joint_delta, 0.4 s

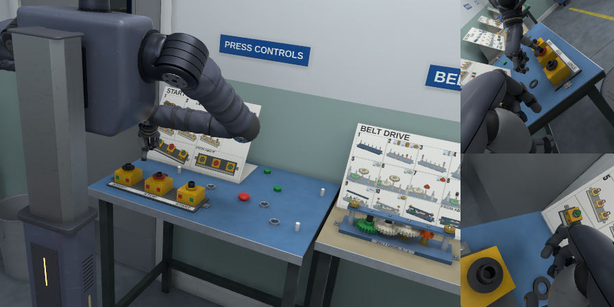R joints 49 20 -94 113 13 -74 69, 377 61 89, 0 0 -100, 86 52 0, 30, tips 16 16 107, 16 78 108, 6 43 74, -10 40 66, -21 39 59. L joints 32 72 -48 86 129 -81 -102, 398 359 171, -5 -26 -97, 16 95 -26, 19, tips 15 -23 125, 15 -70 125, 6 -43 74, -10 -41 66, -22 -39 59. Torso joints 788. Camera -843 -676 700, 88 30 -38, 36 -93 8

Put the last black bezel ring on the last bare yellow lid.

R485510539455486458571501t499500500i499500500m500500500r500500500l500500500 L499499499499499501499501t500500500i500501500m500500500r500500499l500500499 T501
